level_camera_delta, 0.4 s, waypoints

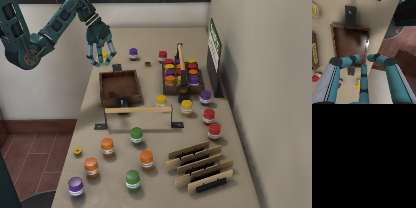R -216 630 1150, 0 100 0, -97 0 25, 21, tips 0 -19 152, 16 9 153, -16 9 153. Base. Camera 1632, 0 59 81, 100 1 0

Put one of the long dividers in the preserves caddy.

R499499499500500500501t500500500i500500500m500500500 B537497389
